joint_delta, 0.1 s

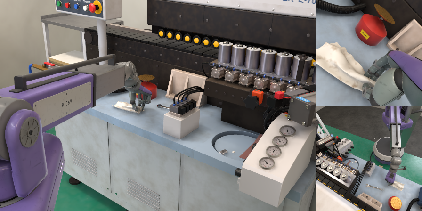R joints -67 80 227 -11 -47 20, 368 739 49, -2 -2 -100, 61 79 -3, 11, tips 16 40 117, 23 67 122, 6 66 120, -8 30 76, -17 32 67. Torso joints 491. Camera 297 -590 669, 11 90 -41, 99 -11 2

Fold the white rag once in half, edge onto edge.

R499499499498495506489t503521490i498485497m499487495r500499496l501499496
